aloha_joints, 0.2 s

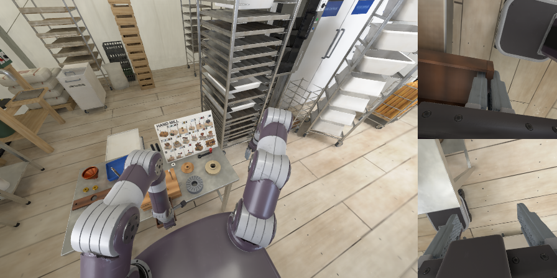R joints 43 44 20 79 0 38 -43, 398 -504 165, 0 0 -100, 0 -100 0, 94. L joints -29 44 40 112 4 -19 116, 270 77 31, 4 0 -100, -100 -1 -4, 9. Torso joints 807. Base. Camera 16 -33 883, 63 -26 -73, -39 -92 0
[-0.505, 0.776, 0.701, 1.956, 0.063, -0.328, 2.029, 0.10, 0.750, 0.768, 0.344, 1.375, 0.000, 0.655, -0.750, 1.00, 0.807, 0.000, 0.000, 0.000]

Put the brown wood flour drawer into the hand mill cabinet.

[-0.489, 0.767, 0.684, 1.953, 0.047, -0.286, 2.030, 0.00, 0.750, 0.768, 0.344, 1.375, 0.000, 0.655, -0.750, 1.00, 0.807, 0.000, 0.000, 0.000]
